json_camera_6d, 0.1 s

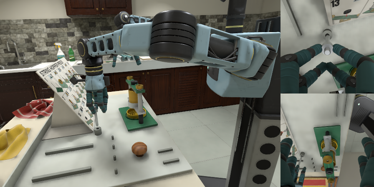R -72 -157 850, 9 99 9, 98 -11 18, 112, tips 18 -66 131, 19 66 131, -19 66 131, -19 -66 131. L -154 56 614, 5 94 34, 5 -34 94, 14, tips 19 15 131, 19 -15 131, -19 -7 131, -19 4 131. Base. Camera 377, -4 -94 -34
{"right": {"position": [-0.072, -0.157, 0.850], "rotation": [-0.191, -0.068, 0.979, 0.977, -0.109, 0.183], "gripper": 0.112, "thumb": [0.018, -0.066, 0.131], "index": [0.019, 0.066, 0.131], "middle": [-0.019, 0.066, 0.131], "ring": [-0.019, -0.066, 0.131]}, "left": {"position": [-0.154, 0.056, 0.614], "rotation": [-0.998, 0.028, 0.059, 0.046, -0.337, 0.940], "gripper": 0.014, "thumb": [0.019, 0.015, 0.131], "index": [0.019, -0.015, 0.131], "middle": [-0.019, -0.007, 0.131], "ring": [-0.019, 0.004, 0.131]}, "base": [0.000, 0.000, 0.000]}

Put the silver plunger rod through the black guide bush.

{"right": {"position": [-0.072, -0.158, 0.850], "rotation": [-0.191, -0.069, 0.979, 0.977, -0.108, 0.183], "gripper": 0.112, "thumb": [0.018, -0.066, 0.131], "index": [0.019, 0.066, 0.131], "middle": [-0.019, 0.066, 0.131], "ring": [-0.019, -0.066, 0.131]}, "left": {"position": [-0.154, 0.052, 0.613], "rotation": [-0.998, 0.028, 0.059, 0.046, -0.337, 0.940], "gripper": 0.000, "thumb": [0.019, 0.004, 0.126], "index": [0.019, 0.004, 0.123], "middle": [-0.019, 0.012, 0.121], "ring": [-0.019, -0.014, 0.121]}, "base": [0.000, 0.000, 0.000]}
